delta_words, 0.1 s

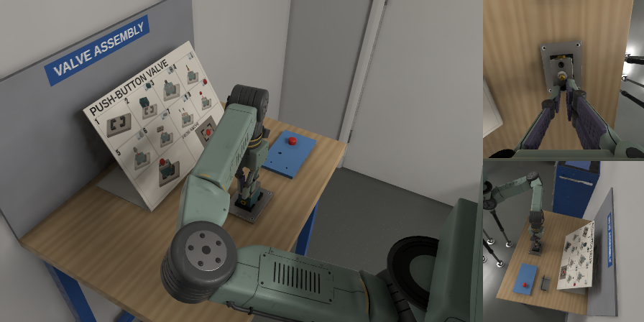R 26 684 666, 0 100 0, 83 0 -56, 9. Base. Camera 1628, 2 67 74, 100 -3 0

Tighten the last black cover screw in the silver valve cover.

R left 2 away 3 cw 30 close 9 B500500500
